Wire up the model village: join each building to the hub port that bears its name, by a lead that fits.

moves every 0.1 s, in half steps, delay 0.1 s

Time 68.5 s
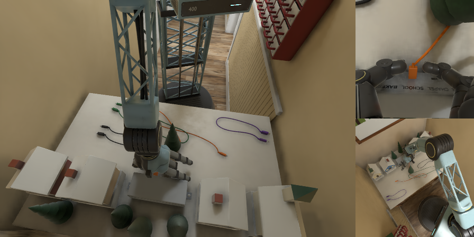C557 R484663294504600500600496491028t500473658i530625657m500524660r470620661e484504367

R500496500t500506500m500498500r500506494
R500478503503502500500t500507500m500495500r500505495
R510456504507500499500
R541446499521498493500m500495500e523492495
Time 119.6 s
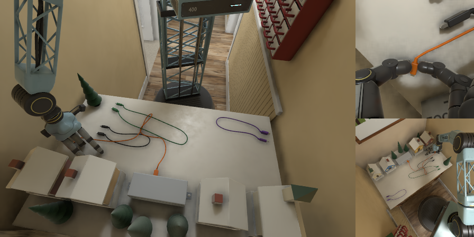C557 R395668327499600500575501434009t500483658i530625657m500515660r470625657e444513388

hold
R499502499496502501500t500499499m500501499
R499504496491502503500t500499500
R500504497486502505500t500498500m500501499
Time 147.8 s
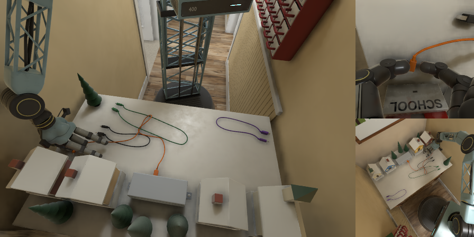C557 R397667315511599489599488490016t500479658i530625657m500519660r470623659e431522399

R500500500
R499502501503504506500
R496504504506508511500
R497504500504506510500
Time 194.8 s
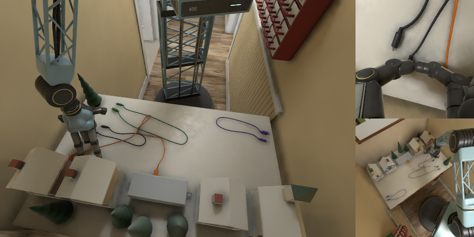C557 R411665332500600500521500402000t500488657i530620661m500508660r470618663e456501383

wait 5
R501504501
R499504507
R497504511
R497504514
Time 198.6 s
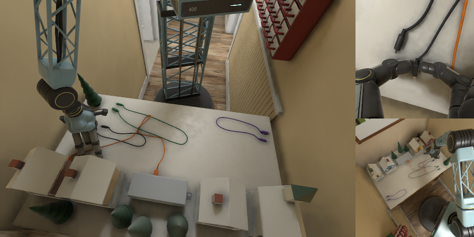C557 R411667334500600503520503402011t500483658i530624658m500517661r470623659e457503382

Ri500499501r500498501
R500500500497500500500r500499500
R501502501494498500500i500502498r500502498
Rt500499500i500502498m500501500r500504497
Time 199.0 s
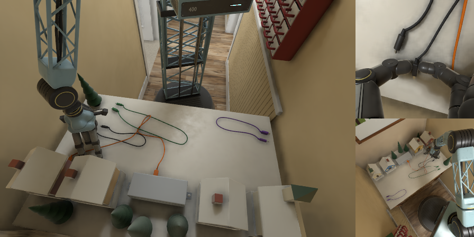C557 R411667334500600502520502402010t500483658i530623659m500516660r470620660e457503382

R501500499497498500500t500498500r500504497
Ri500505496
R501502501
R500502506499500499500i500502498
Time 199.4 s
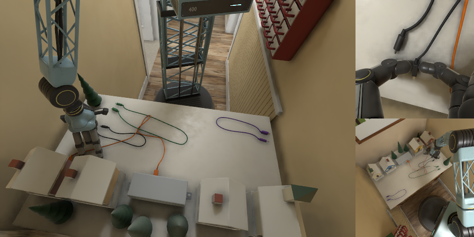C557 R411667334500600501521501402013t500481658i530623658m500517660r470625657e456503383

R500502506
R499502504497500500500
R500502503497500500500
R501502501497498500500
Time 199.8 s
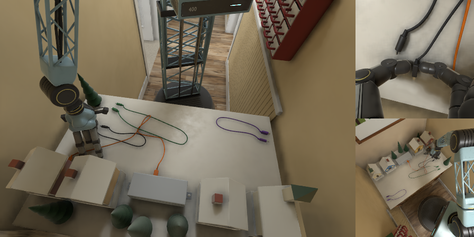C557 R411668335500600499521499402013t500481658i530624657m500517660r470625657e454502384

R499502499497496500500
hold
hold
hold
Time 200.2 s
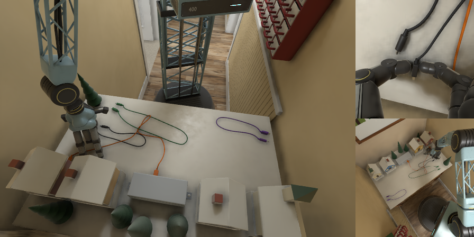C557 R411668335500600498523498403013t500481658i530624657m500517660r470625657e453502385

hold
hold
R501498499497508497500
R503494497494514497500t500502500m500498500
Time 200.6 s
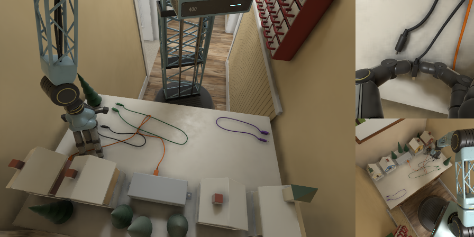C557 R411668335500600498523498403013t500481658i530624657m500517660r470625657e453502385

R501494499t500505500m500495500
R500496500497504500500
Rt500504500m500495500
Rt500500499m500498499r500499500
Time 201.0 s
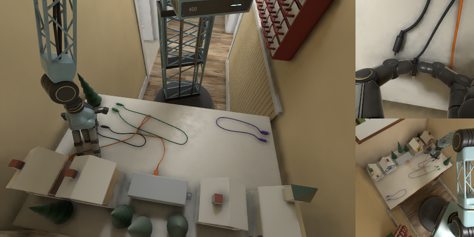C557 R411667334501600495516495402007t500484658i530624657m500514661r470625657e452501387

R499498504t500501498i500496503m500495497r500496503
R497498508t500503497i500493506m500493495r500493506
R496498513i500492506r500492506
R496498516t500505498i500492506m500493497r500492506
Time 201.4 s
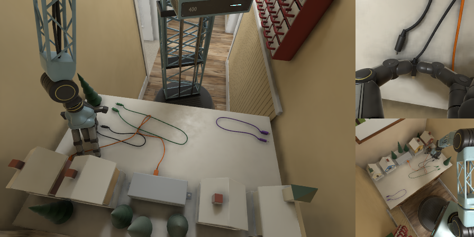C557 R411667335501600495516494402006t500484657i530619661m500513659r470620661e451501387

R496500513t500504498i500492506r500492506
R497502508t500503499i500495503m500495498r500495503
R499502504t500501500i500501499m500498499r500501499
Rt500499500i500505496m500500499r500505497
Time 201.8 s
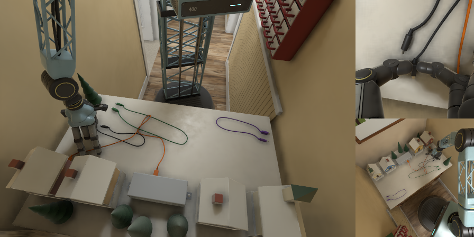C557 R410667337501600495516494402006t500484657i530611667m500513660r470611667e450500389

Rm500501500r500505497
Rt500499499i500503498m500501499
Rt500498499
Rm500501500
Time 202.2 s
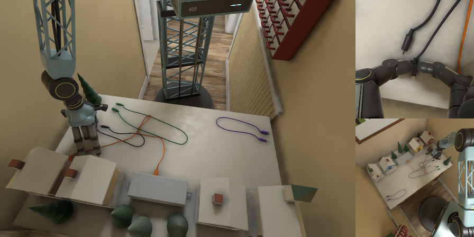C557 R410667338501600495516494402009t500483657i530616663m500515659r470616664e450500389

Rm500501500
Rr500501499
R500492500503500500500t500500501i500504497r500504496
R501484501506500500500t500499501i500506495m500501501r500506495
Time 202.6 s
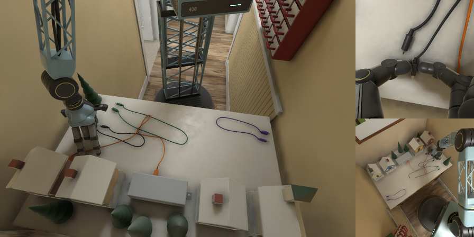C557 R410667338501600495516495401011t500482657i530617663m500516659r470616664e450500389

R501476499507500501500i500506495r500507495
R503474500507500501500i500504496
R500480500i500503498r500502498
R500492503503500500500
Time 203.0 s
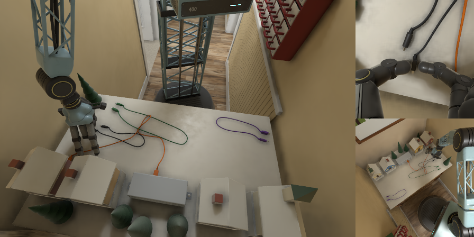C557 R410662338500600499516499401012t500481658i530623658m500516660r470624658e454498387

Rr500501499
hold
Rt500502500m500498500
R500498506500506500500t500505500m500495500
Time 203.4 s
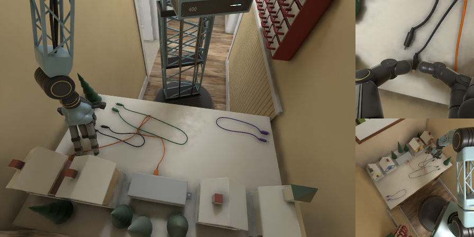C557 R410662338500600500516500401012t500481658i530625657m500516660r470625657e455497387

R500496511500510500500m500495500
R501502510500508500500t500504500m500495500
R501510504t500504500m500495500
R500512500t500504500m500495500
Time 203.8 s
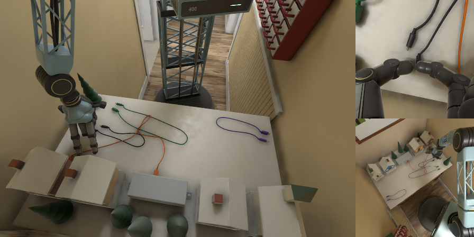C557 R410662340500600500511500401002t500486658i530625657m500511660r470625657e455497387

R499508499t500504500
Rt500501500m500499499
Ri500499501m500498499r500498502
Rr500497503
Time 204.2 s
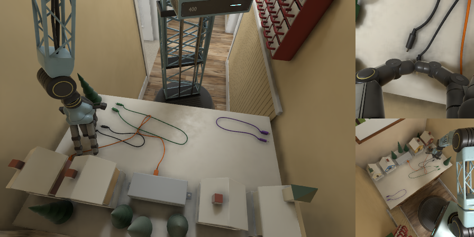C557 R410664339501600500511500401000t500488658i530625657m500509661r470625657e454498386

Ri500498501r500497503
Rr500499501
R500500500i500499501
R500502500i500499501
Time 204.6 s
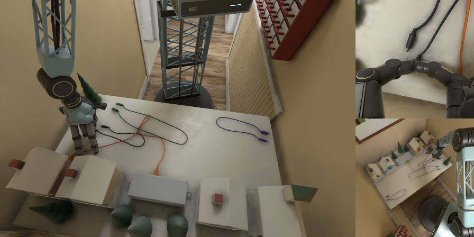C557 R410664339501600500511500401000t500488658i530622659m500508661r470622659e454498386

Ri500498502
Rm500498499
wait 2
R500502500
R499506501501500501500
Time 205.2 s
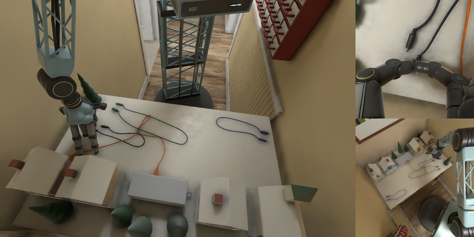C557 R410664339500600500511500401000t500488658i530621661m500508661r470622659e454498386

R500508500
R503506500
R501506501
hold
hold
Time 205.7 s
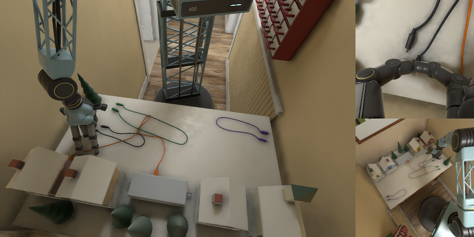C557 R410665339500600500511500401000t500487658i530621661m500507659r470622659e455499386

hold
R501502501
R501502496
R502504490
R502504487
R502504487
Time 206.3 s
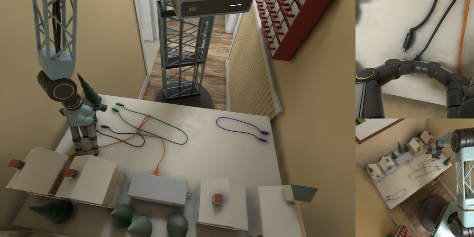C557 R410665338500600500511500401000t500487658i530621661m500507659r470622659e455499385

R500504489
R500506489
R500508489
R500510492
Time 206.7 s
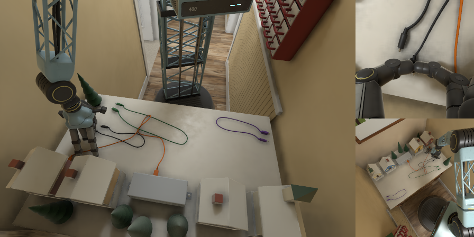C557 R410664335500600500511500401000t500487658i530621661m500507659r470622659e456500384

R499514496
R500516500
R499512501
hold
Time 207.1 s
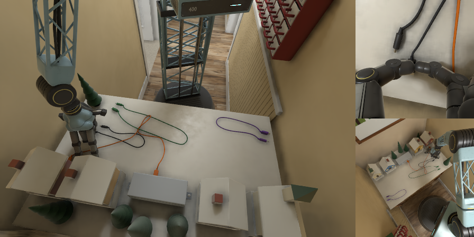C557 R410666334500600501511501401000t500488657i530621661m500509661r470622659e456502383

R500504503
R500504503
hold
hold
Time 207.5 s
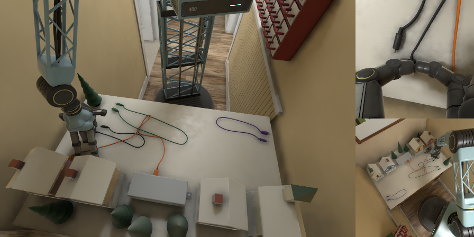C557 R410666334500600500511500401000t500489657i530621661m500509661r470622659e456502383

R501504504t500498501i500501499m500499499
R503504506t500495501i500503498m500503499r500501498
R503504509t500494501i500504496m500506499r500502498
R500504508t500493501m500506499r500503497
R499504507t500494502i500503497r500503497
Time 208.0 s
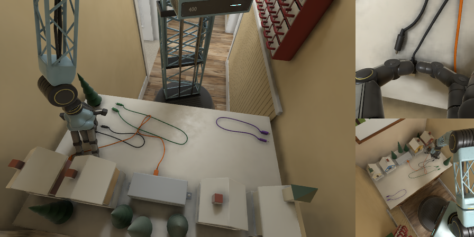C557 R410667335500600501511501401004t500486656i530622659m500513660r470621660e456502383

R500504506t500494502i500503497m500502500r500505496
R501506504t500495503i500503497
R501508501497500500500i500503497r500504497
Ri500503497r500501499
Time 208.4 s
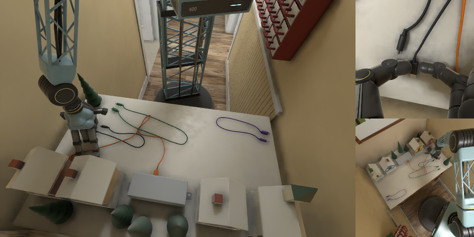C557 R410667336500600500512500401010t500482656i530620661m500516660r470625657e455502384

R501508499t500496504i500503497
R501508499499500499500
Rt500496505i500503497r500502498
R501510501i500506494
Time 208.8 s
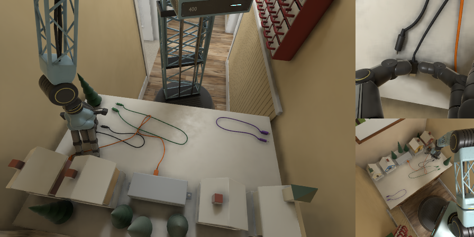C557 R410667335500600499512499401010t500482656i530618663m500516660r470623659e455502384

Rt500496505i500507494
Rt500495506
Ri500505496
Ri500503497
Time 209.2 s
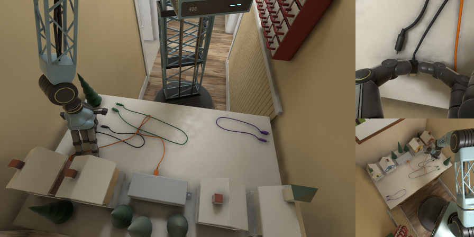C557 R410667335500600499512499401010t500482656i530623659m500516660r470623659e455502384

Rt500495506
Ri500501499
R501508504t500495506
R501504504
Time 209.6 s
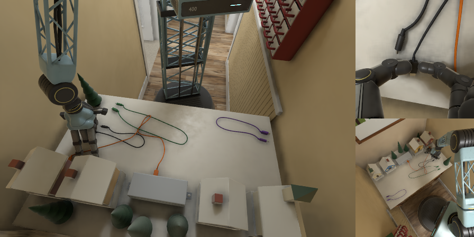C557 R410666335500600499512499401010t500483657i530625657m500516660r470623659e455502384

R501504507t500494506
hold
hold
R501512501
